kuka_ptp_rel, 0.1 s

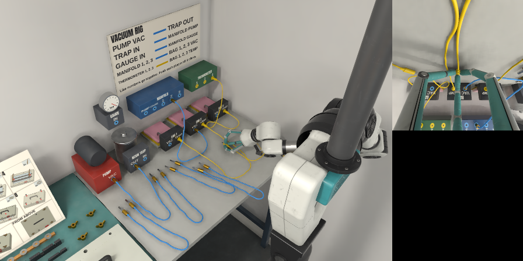R joints -14 51 -19 106 5 -35 -10, 544 -426 18, 73 -2 -69, 37 86 36, 7, tips 0 -11 199, 9 7 200, -6 3 198. Torso joints 532. Base. Camera -149 555 1101, 51 -57 -64, -74 -67 0

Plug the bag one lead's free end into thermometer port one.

PTP_REL {A1 0.15, A2 -0.34, A3 -0.15, A4 -0.35, A5 -0.22, A6 0.14, A7 -0.09}
GRIP(0.0)
